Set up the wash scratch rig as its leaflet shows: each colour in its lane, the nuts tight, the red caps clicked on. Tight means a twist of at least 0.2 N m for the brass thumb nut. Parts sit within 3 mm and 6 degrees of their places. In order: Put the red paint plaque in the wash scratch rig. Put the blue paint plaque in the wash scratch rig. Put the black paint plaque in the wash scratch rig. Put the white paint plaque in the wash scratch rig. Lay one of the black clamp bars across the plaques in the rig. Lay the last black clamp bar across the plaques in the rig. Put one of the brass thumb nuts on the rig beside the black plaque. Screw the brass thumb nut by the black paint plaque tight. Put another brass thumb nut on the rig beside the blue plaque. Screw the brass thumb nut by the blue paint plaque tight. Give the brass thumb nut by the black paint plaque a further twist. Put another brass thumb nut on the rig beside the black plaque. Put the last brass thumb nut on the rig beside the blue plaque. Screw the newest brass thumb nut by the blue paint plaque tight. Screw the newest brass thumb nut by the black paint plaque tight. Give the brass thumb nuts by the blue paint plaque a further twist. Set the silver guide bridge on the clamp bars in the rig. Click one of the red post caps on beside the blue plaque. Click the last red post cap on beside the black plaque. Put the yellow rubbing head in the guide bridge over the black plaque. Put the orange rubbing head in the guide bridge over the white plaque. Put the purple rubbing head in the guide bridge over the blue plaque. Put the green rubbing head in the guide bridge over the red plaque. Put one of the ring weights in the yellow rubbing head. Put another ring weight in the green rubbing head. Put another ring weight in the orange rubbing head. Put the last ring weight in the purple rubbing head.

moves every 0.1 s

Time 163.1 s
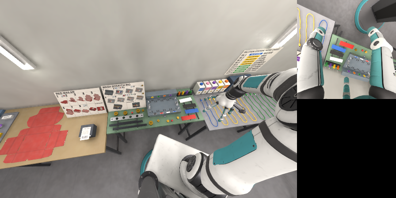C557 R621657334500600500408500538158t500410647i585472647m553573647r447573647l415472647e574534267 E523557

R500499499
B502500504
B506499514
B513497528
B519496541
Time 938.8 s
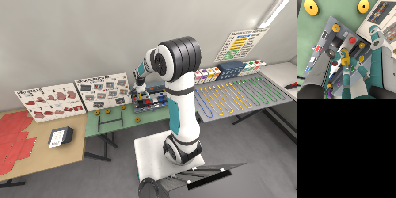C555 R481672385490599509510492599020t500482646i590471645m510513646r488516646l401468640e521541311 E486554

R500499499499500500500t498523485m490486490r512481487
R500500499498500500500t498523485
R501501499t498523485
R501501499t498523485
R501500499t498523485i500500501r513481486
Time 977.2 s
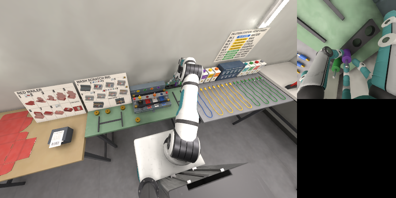C555 R577695444499600500494500600033t500476647i613464629m514520646r485520647l388463629e558589354 E486554

R500501499
R500502499
hold
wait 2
Rt500504500m498498500r502497500
Rt500505500m498497500r503496500
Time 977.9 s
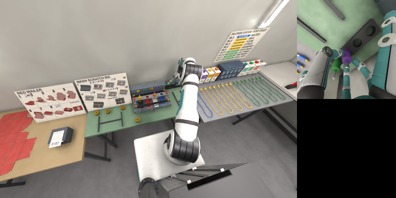C555 R578696444499600500494500600033t500476647i613464629m514520646r485520647l388463629e558590354 E486554

Rt500505500m497497500r503496500
Rt500505500m497496500r503496500
Rt500505500m497496500r503496500
Rt500500499m501500500r503495500
Rt500506496i499500501m497496497r503496497l501501501
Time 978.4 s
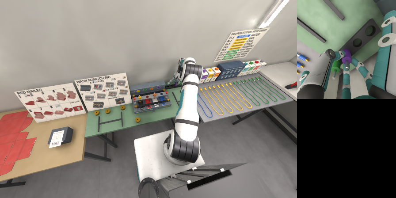C555 R578696444499600500494500600023t500481648i613464629m512517647r489515648l388463629e558590354 E486554

Rt500512493i495501505m494492495r506492494l504501504
Rt500515492i494502505m493491494r506492493l506502505
Rt500511495i494502505m495493496r505493495l506502505
Ri494502505m495492496l506502505
Ri494502505r506492495l506502505
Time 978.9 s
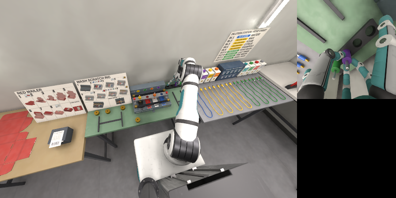C555 R578696444499600500494500600021t500482646i606466635m511516646r489515646l394465635e558590354 E486554

Rt500511494i494502505m494492495l506502504
Ri494502504l506502504
Rt500512494i495501503m494491495l506502504
Ri497501502r506491495l507502504
Ri496501503l507502504
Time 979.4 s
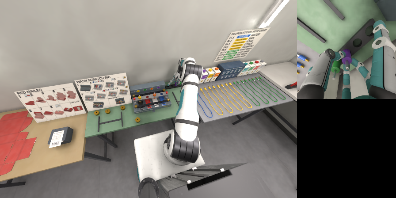C555 R578696444499600500494500600021t500483646i598468641m511516646r489515646l403468641e558590354 E486554

R499498499t500512493i496501502m494491494r506491494l507502504
R499497499t500513493i498501501m493490494r507490494l506502503
R499495499i501500499
R500494499i499500500
R500493499i497501501
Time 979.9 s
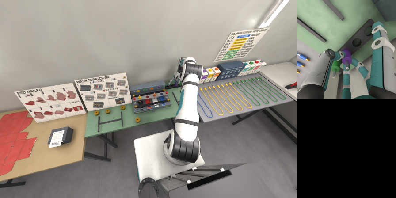C555 R577695444499600500494500600021t500483646i596469642m511516646r489515646l411471645e558589354 E486554

R500493499t500514492
R500493499i496501502m493489493r508489493
R500493499i496501502
R500493499
R499493498
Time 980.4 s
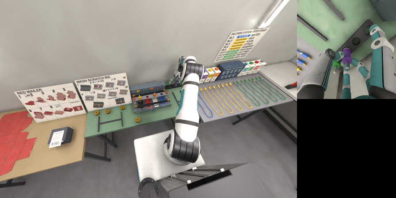C555 R577692444499600500494500600021t500483646i590470645m511516646r489515646l411471645e558587353 E486554

R499493498
R499493499
R500494499
R500495499
hold
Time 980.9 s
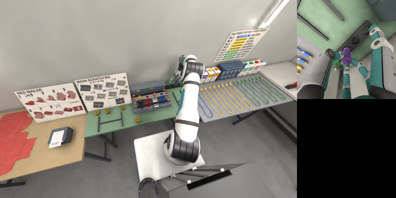C555 R577689444499600500494500600021t500483646i589471645m511516646r489515646l411471645e557585352 E486554

hold
hold
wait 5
R500491499
R501482500
R501472500
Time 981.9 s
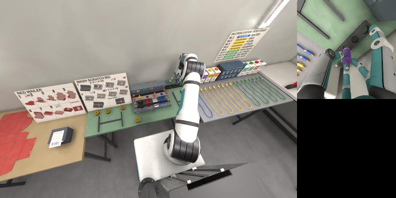C555 R577685444499600500494500600021t500483646i589471645m511516646r489515646l411471645e557584352 E486554

R500466498
R496461494500499500500
R492459490500498500500
R483464482500496500500
R475473474500494501500
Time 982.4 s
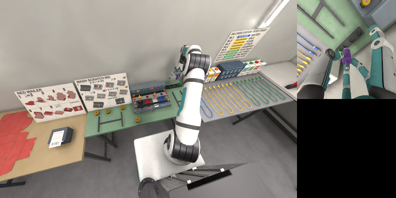C555 R574666440499600501490499600021t500483646i589471645m511516646r489515646l411471645e555570345 E486554

R470484468500493501500
R469493466499493500500
R469499466499493500500
R469500466500493501500
R469499467500492501500
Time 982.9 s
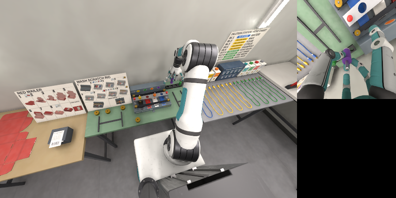C555 R556663421498600501476499597021t500483646i589471645m511516646r489515646l411471645e547553332 E486554

R469497467499492501500
R469498468499493501500
R469500468500493500500
R469502466500493500500
R470503467500493501500
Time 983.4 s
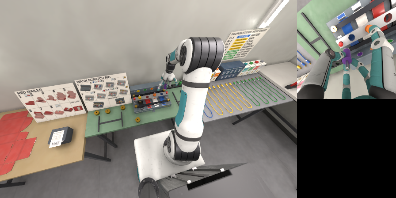C555 R539663404498600501463499593021t500483646i589471645m511516646r489515646l411471645e540544320 E486554

R477509474499495501500
R486514483
R494515491
R499511496
R501505498
